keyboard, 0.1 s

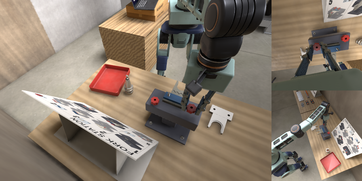R 156 392 254, 0 100 1, -91 0 41, 30. Camera 579, -5 76 65, 100 7 0

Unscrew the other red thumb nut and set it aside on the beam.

> f8 s2 e2 x9
